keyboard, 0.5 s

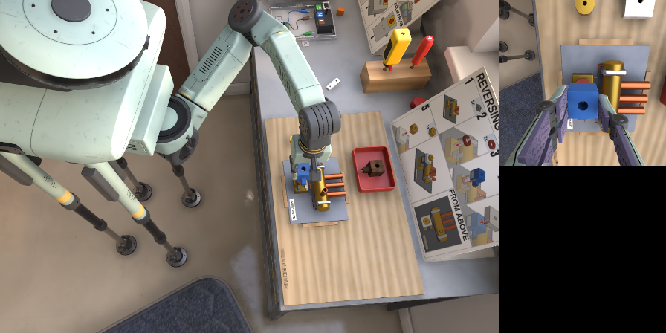R 143 940 405, 0 100 0, 100 0 8, 36. Base. Camera 1053, 0 92 40, 100 0 0

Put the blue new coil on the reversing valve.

> f11 w1 x7
